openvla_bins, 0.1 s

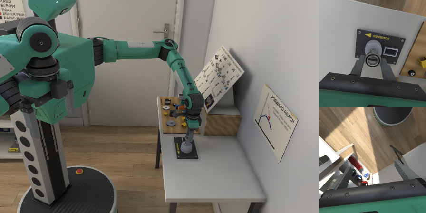R -265 33 630, -6 85 52, 39 -46 80, 110. L 153 154 1294, -6 85 52, -5 -53 85, 42. Base. Camera 903, 6 -85 -53

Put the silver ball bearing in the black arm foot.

128 128 128 128 128 128 255 126 128 128 129 127 129 75 128 128 128
